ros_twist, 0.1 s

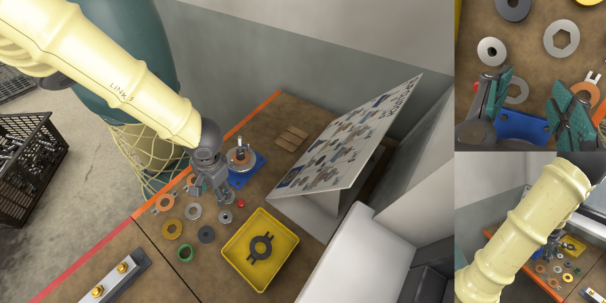R 622 -111 42, 0 0 -100, -100 -7 0, 59. Base. Camera 874 -261 588, -47 40 -79, 71 70 -7

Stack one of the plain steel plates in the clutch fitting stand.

twist: {linear: {x: 0.033, y: 0.040, z: 0.007}, angular: {x: -0.01, y: 0.01, z: 0.19}}
gripper: {position: 0.059}
cmd_vel: {linear: {x: 0.000, y: 0.000}, angular: {z: 0.00}}
